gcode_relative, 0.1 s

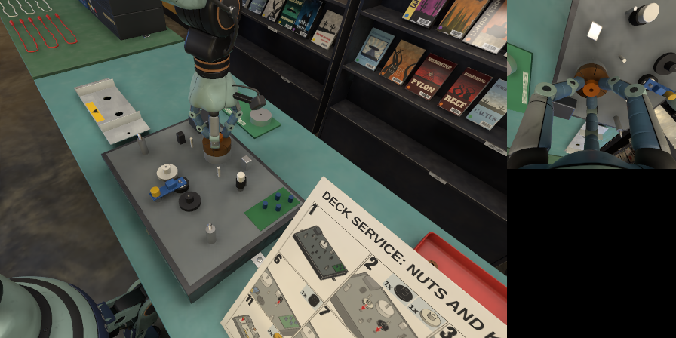R 398 67 908, 0 0 -100, -99 16 0, 24, tips 0 -21 147, 16 11 147, -17 10 146. Base. Camera 138 -286 1295, 49 45 -75, 72 -69 6

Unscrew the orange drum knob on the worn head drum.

G91 G1 X0.0 Y0.0 Z0.0 A0.0 B0.0 C0.0 S33.4
